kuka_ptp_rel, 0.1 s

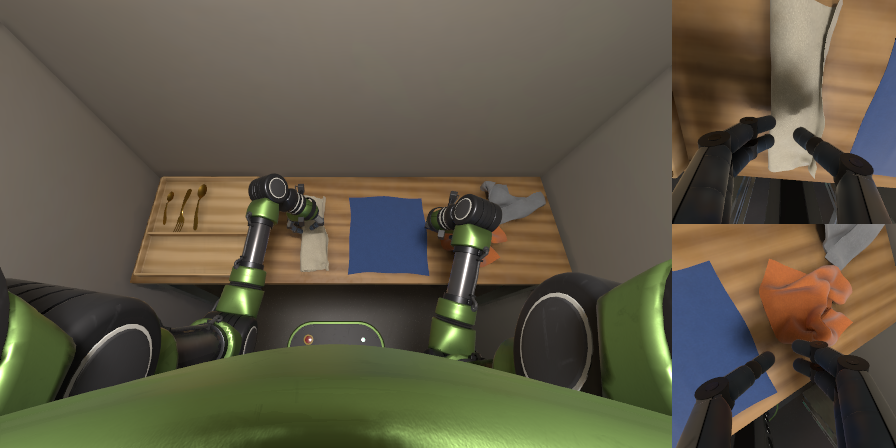R joints 16 -12 117 21 -90 91, 420 -334 122, 13 -37 -92, -35 -89 31, 18, tips 0 -19 145, 12 17 147, -12 17 147. L joints -8 -1 98 40 -90 101, 454 88 82, 0 1 -100, 0 -100 -1, 19, tips 0 19 145, 12 -17 146, -12 -17 146. Torso joints 794. Base. Head 0 66. Camera 92 -13 916, 41 1 -91, 0 -100 -1

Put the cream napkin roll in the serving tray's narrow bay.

R: PTP_REL {A1 -0.07, A2 -0.01, A3 0.02, A4 -0.03, A5 0.01, A6 0.06}
L: PTP_REL {A1 0.06, A2 0.00, A3 0.00, A4 0.02, A5 -0.03, A6 -0.05}
SET_base({forward 0.0, left -4.7, turn_left 0.01})
